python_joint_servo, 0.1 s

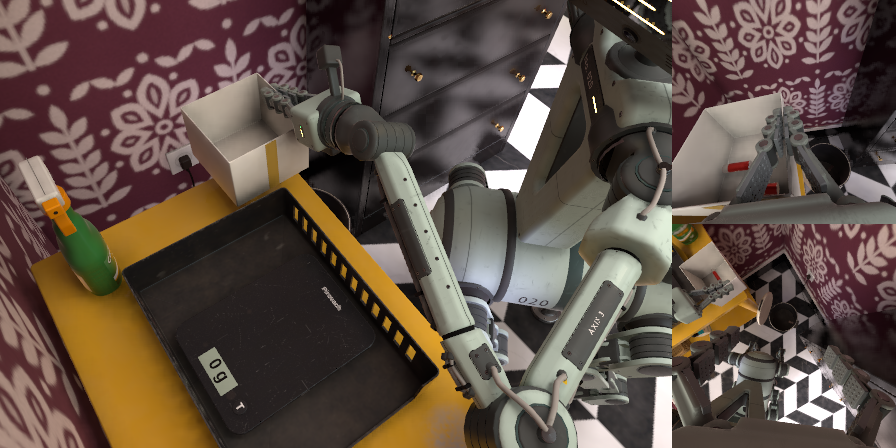R joints 151 33 -102 83 126 -101 53, 480 -125 1165, 33 8 -94, 2 -100 -8, 116. L joints 78 64 -64 126 -112 42 28, 589 91 937, 69 -62 -38, -67 -74 0, 2. Torso joints 206. Camera 426 675 1466, 5 -57 -82, -99 -16 4
right.servo_j([2.642, 0.571, -1.784, 1.457, 2.208, -1.771, 0.918])
right.gripper.move(0.116)
left.servo_j([1.358, 1.116, -1.115, 2.196, -1.961, 0.730, 0.492])
left.gripper.move(0.002)
torso.move(0.206)

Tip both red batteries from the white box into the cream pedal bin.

left.servo_j([1.357, 1.118, -1.114, 2.197, -1.963, 0.728, 0.492])
left.gripper.move(0.000)
